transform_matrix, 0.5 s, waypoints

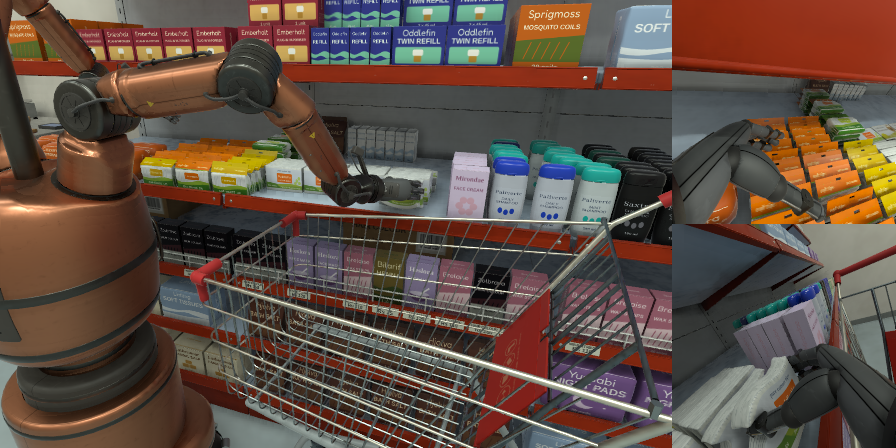R 397 -709 934, 96 -1 -29, -1 -100 1, 66, tips 13 -5 105, 17 74 106, 3 74 105, -10 70 102. L 480 58 1059, -4 -82 -57, -98 -8 17, 81, tips 13 10 103, 18 -89 104, 3 -89 105, -11 -90 102. Camera -588 -862 1243, 87 29 -39, 32 -95 0
right matrix: 0.285 -0.006 0.958 0.397 0.006 -1.000 -0.008 -0.709 0.958 0.008 -0.285 0.934; gripper: 0.066; thumb: 0.013 -0.005 0.105; index: 0.017 0.074 0.106; middle: 0.003 0.074 0.105; ring: -0.010 0.070 0.102
left matrix: 0.186 -0.982 -0.036 0.480 -0.562 -0.076 -0.824 0.058 0.806 0.174 -0.566 1.059; gripper: 0.081; thumb: 0.013 0.010 0.103; index: 0.018 -0.089 0.104; middle: 0.003 -0.089 0.105; ring: -0.011 -0.090 0.102

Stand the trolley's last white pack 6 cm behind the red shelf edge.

right matrix: 0.280 -0.009 0.960 0.419 0.007 -1.000 -0.011 -0.709 0.960 0.009 -0.280 0.911; gripper: 0.064; thumb: 0.012 -0.002 0.105; ring: -0.010 0.069 0.102
left matrix: 0.186 -0.982 -0.037 0.480 -0.562 -0.076 -0.824 0.058 0.806 0.174 -0.566 1.060
